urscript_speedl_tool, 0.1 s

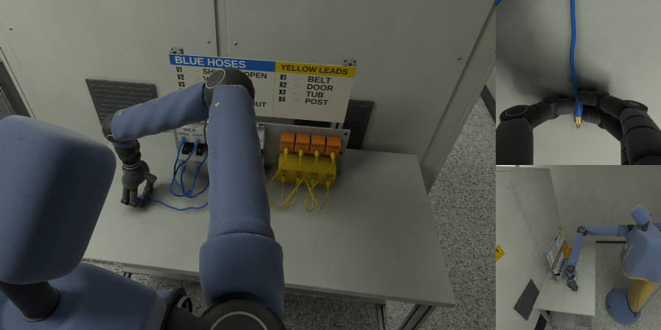R -386 1072 897, 0 100 0, -45 0 -89, 5, tips 0 -16 158, 15 7 159, -15 16 159. Base. Camera 1073, 0 71 71, 100 0 0

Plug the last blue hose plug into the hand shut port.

speedl(in_tool([0.029, 0.026, -0.086, -0.01, 0.01, 0.09]), a=5)
rq_move(255)
set_thumb([0.000, 0.000, 0.000])
set_index([0.000, 0.000, 0.000])
set_middle([0.000, 0.000, 0.000])
set_base([0.000, 0.000, 0.00])
